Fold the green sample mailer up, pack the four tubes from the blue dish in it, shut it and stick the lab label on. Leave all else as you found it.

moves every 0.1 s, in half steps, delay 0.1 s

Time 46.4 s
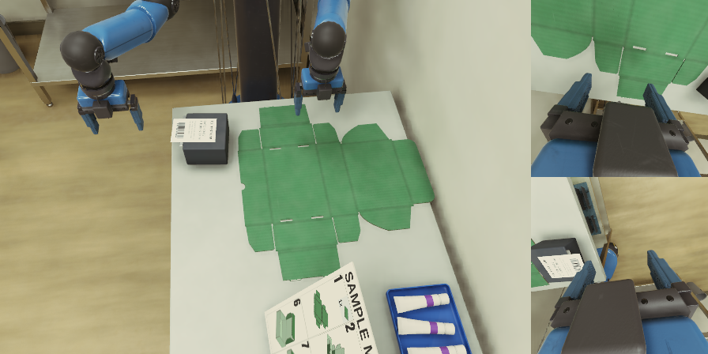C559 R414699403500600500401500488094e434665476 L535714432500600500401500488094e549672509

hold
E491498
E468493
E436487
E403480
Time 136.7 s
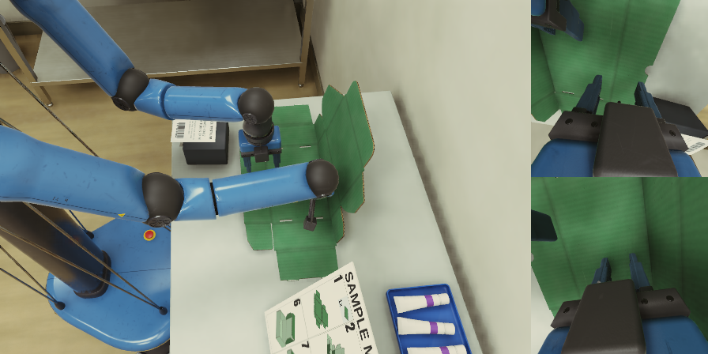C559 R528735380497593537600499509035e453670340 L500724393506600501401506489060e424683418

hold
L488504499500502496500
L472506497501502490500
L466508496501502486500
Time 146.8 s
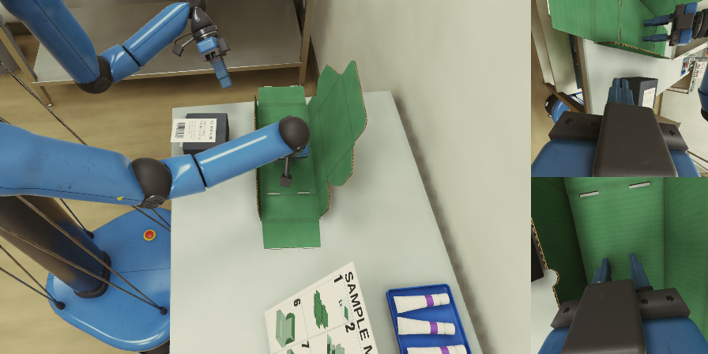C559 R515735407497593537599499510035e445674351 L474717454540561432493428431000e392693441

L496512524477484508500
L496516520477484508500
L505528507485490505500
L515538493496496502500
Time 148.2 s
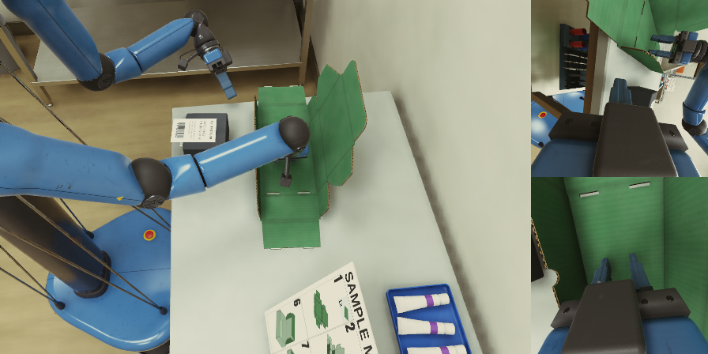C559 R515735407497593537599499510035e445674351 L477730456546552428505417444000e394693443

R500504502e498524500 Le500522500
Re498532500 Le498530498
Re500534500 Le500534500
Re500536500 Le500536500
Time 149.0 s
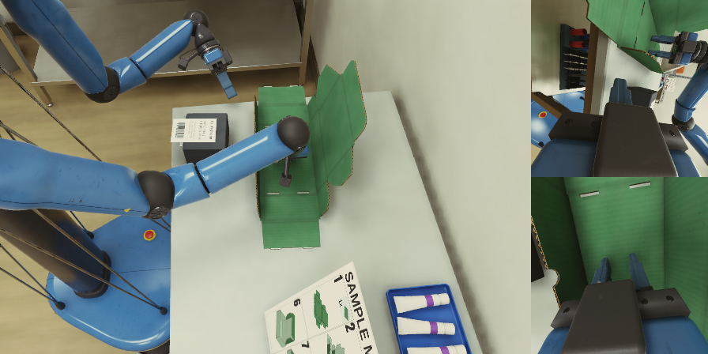C559 R514735407497593536600500510035e445686350 L477729456546552428506417444000e393705443

Re502524500 Le502526502
Re502518500 L500502500e502518502
R502508502
hold
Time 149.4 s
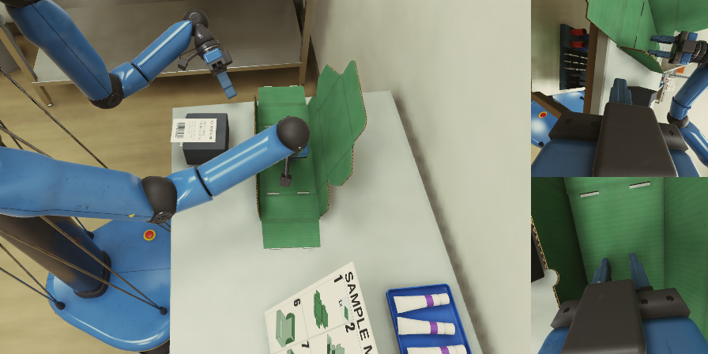C559 R514735407497593537600500510035e446692351 L477730456546552428506417444000e394711443

hold
hold
hold
R502512502
R502516502
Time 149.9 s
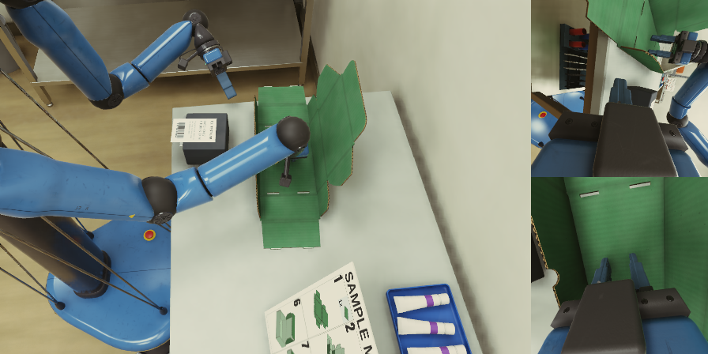C559 R514735407497593537600500510035e446692351 L477729456546552428505417444000e394711443

R502518502
R502520502
hold
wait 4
L526502487504504502500
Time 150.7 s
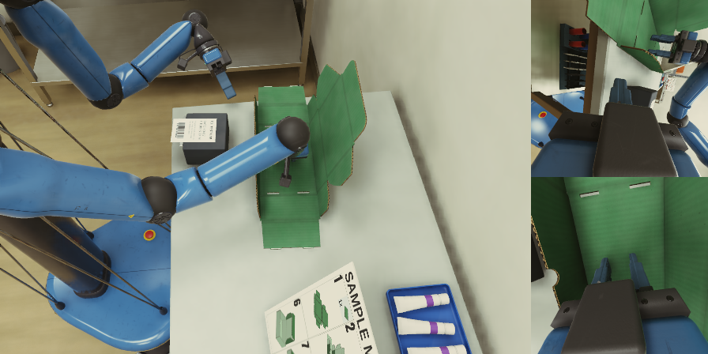C559 R514735407497593537600499510035e446691351 L477729456546552428505417444000e394711443

L545502473508508503500
L552502467508510503500
L549500469508508501500
L542500478506504501500
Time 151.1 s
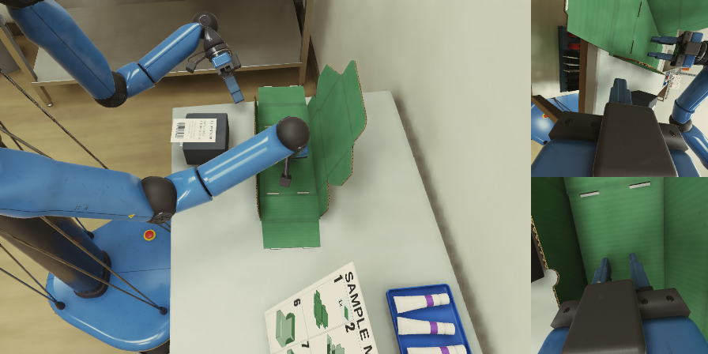C559 R514735407497593537600500510035e446691351 L484729450541555428504420441000e398710444

L535502492
L532502501
L531500507
L534498506
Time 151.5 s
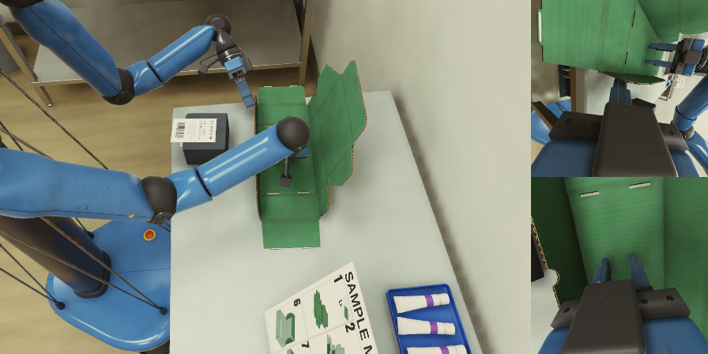C559 R514735407497593537600499510035e446691351 L492729447540557428503421438000e404708446

L538498502
L541500496
L539498490
L536498482
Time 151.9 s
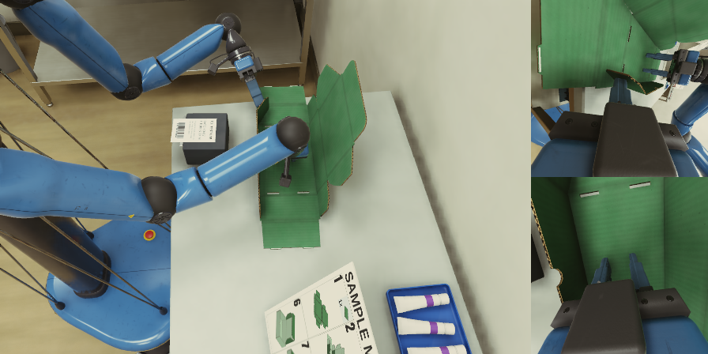C559 R514735407497593537600499510035e446691351 L499729447540557428503421438000e409707448

L535498475
L529500473
L523500472
L519500474
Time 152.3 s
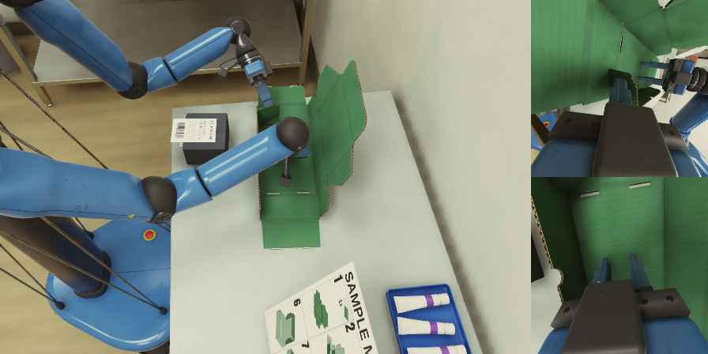C559 R514735407497593537600499510035e446691351 L506728441540557428503421438000e413706447

L515500473
L511502471
L507504471
L501504470
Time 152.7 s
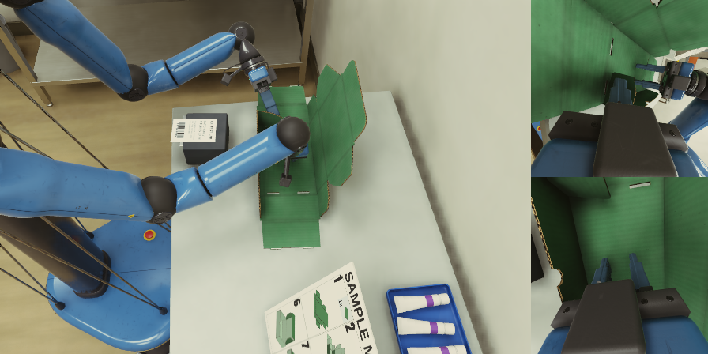C559 R514735407497593537600499510035e446691351 L508727436540557429503421438000e413706446

L499502474
L500502484
hold
hold
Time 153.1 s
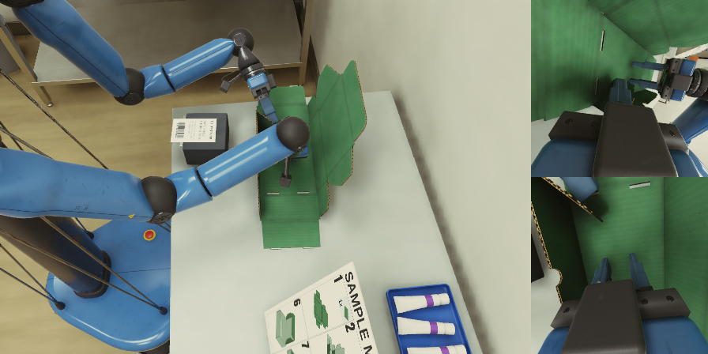C559 R514735407497593537600499510035e446691351 L507727430540557429503421438000e411707443

hold
hold
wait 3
L509502531
L512500562
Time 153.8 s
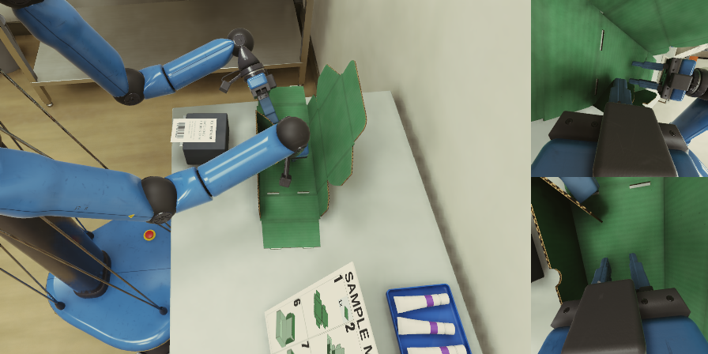C559 R514735407497593537600499510035e446691351 L508727432540557429503421438000e412707444

L500502574
L488502573
L497500566
L512500558
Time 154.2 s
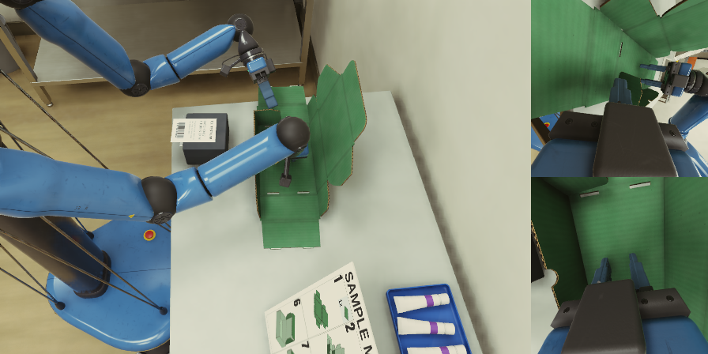C559 R514735407497593537600499510035e446691351 L506727446540557428503421439000e414705449

L519498552
L519496550
L513498531
hold
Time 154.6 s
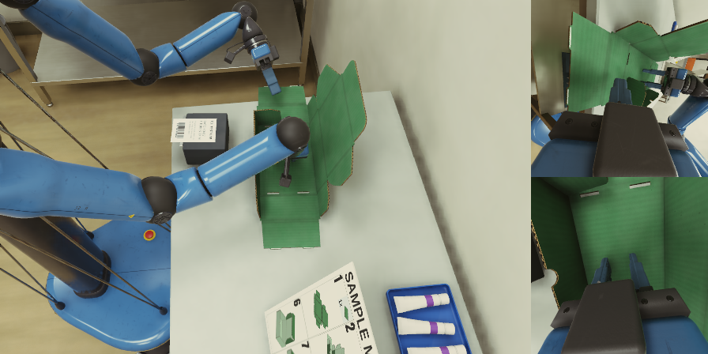C559 R514735407497593537600500510035e446691351 L509726457540557428502421439000e419701456

hold
hold
L538506504
L571510509
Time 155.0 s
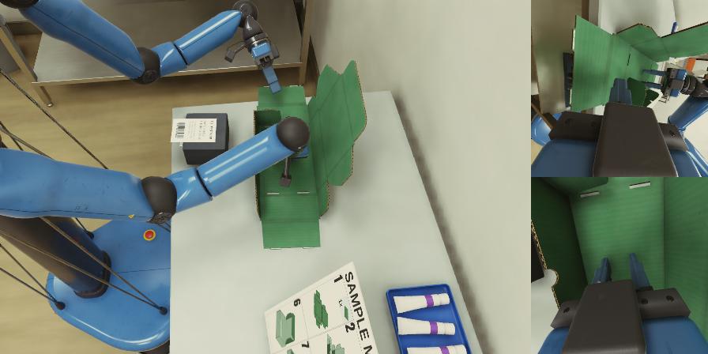C559 R514735407497593537600499510035e446691351 L510726458540557428503421438000e420701456

L583510511
L583510511
L583510511
L580510508
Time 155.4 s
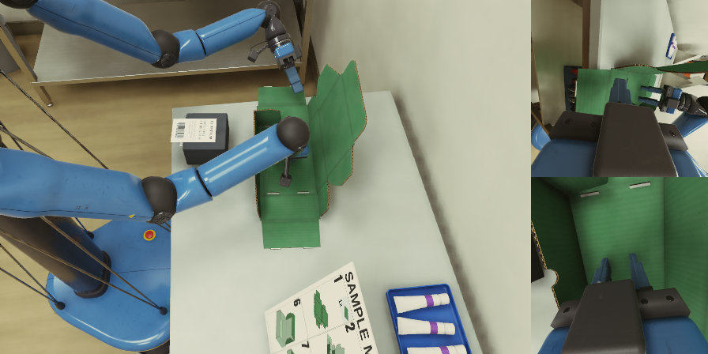C559 R514735407497593537600500510035e446691351 L528727459540557428502421439000e433691462

L564508501
L549508495
L543508490
L540506486
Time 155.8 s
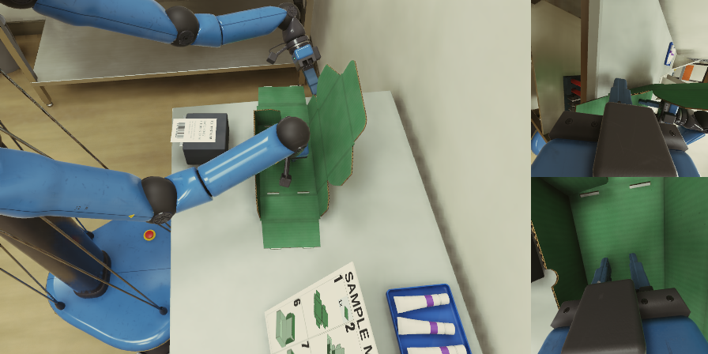C559 R514735407497593537600499510035e446691351 L541729458540557428502421439000e450673466

L526506481
L513508473
L509508469
L505506470
